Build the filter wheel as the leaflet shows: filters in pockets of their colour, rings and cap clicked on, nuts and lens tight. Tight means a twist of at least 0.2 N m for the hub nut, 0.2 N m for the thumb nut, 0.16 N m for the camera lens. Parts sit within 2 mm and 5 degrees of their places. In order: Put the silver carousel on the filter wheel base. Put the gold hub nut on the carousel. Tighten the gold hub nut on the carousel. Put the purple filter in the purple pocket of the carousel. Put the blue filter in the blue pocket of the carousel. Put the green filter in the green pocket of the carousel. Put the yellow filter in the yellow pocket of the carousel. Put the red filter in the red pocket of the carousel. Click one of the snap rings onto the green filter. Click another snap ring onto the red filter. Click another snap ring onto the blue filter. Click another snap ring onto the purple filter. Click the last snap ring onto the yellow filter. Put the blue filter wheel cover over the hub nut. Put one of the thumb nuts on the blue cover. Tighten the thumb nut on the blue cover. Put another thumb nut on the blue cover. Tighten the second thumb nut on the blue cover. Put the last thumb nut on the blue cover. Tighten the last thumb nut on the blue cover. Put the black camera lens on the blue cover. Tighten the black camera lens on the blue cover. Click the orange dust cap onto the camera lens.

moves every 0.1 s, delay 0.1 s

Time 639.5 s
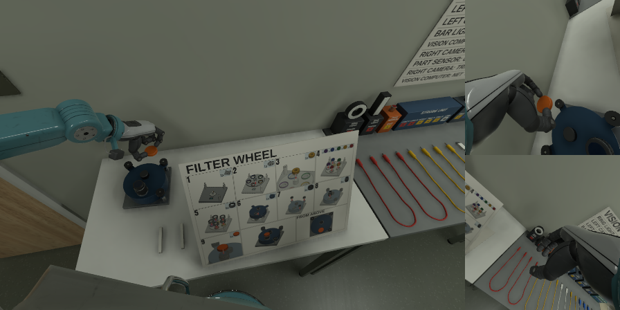C552 R627570312500600500480500598034t515522625i524572625m506571625e628567234 L440624348501600500444501417018t517477607i517432608m506455563e380553283 E510552

B490512528
B495507516
hold
hold
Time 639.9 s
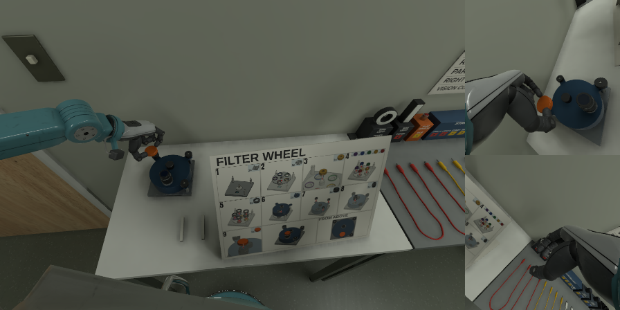C552 R627570312500600500480500598034t515522625i524572625m506571625e626567235 L440624348501600500444501417018t517477607i517432608m506455563e377553280 E510552

hold
hold
hold
hold
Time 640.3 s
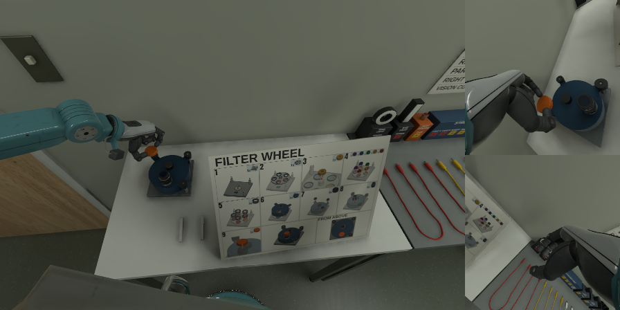C552 R627570312500600500479500598034t515522625i524572625m506571625e626567235 L440624348500600500444500417018t517477607i517432608m506455563e377553280 E510552

hold
L505501493
L510502484
L515503475500501500500
